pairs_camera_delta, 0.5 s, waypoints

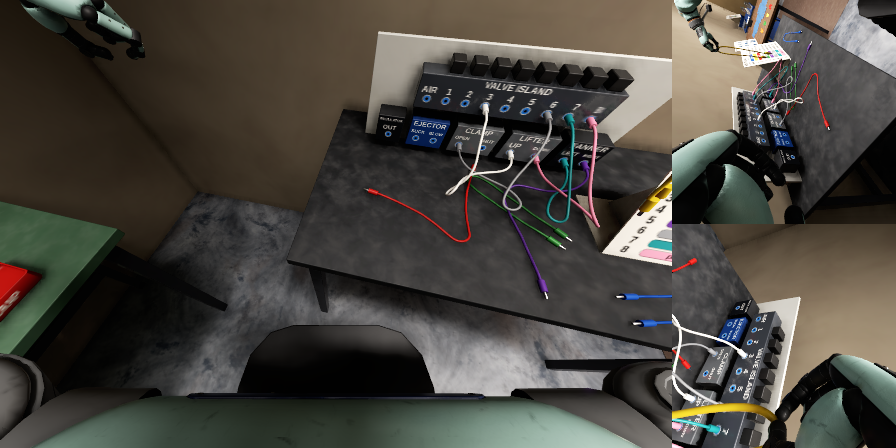R 534 -222 240, 36 11 92, -73 -59 36, 0, tips 14 30 91, 16 44 92, 5 38 53. L -289 -227 307, 1 12 99, -100 0 1, 12, tips 14 -22 90, 14 -57 91, 6 -36 62. Base. Head 0 52. Camera 519, 0 -52 -85

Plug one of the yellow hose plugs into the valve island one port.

R: position x=+2 y=+1 z=+0 rotation rx=+0.1 ry=-0.1 rz=+0.1 grip=+1 thumb thumb_x=+1 thumb_y=+9 thumb_z=-5 index index_x=+2 index_y=-9 index_z=-6 middle middle_x=+0 middle_y=+0 middle_z=+0 | L: position x=+2 y=+0 z=-1 rotation rx=+0.0 ry=-0.1 rz=+0.0 grip=+1 thumb thumb_x=+0 thumb_y=+0 thumb_z=+0 index index_x=+0 index_y=+0 index_z=+0 middle middle_x=+0 middle_y=+0 middle_z=+0 | base forward=+0 left=+0 turn_left=+0.0
